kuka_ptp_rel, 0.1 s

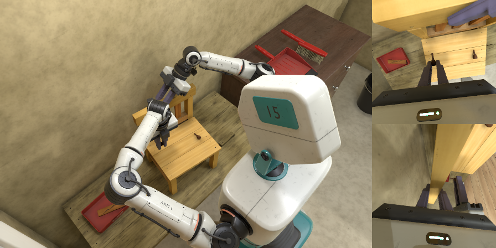R joints 88 25 -67 75 -77 74 -30, 574 10 356, 13 66 -74, -98 19 0, 26. L joints 117 23 -110 94 -69 77 -128, 479 83 269, 8 -2 -100, -22 -98 0, 15. Torso joints 317. Base. Camera -40 453 1321, 40 -40 -82, -72 -70 -1

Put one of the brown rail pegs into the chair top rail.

R: GRIP(0.0)
L: PTP_REL {A1 1.18, A2 0.52, A3 0.97, A4 -1.49, A5 -0.05, A6 1.14, A7 -1.03}
L: GRIP(0.0)
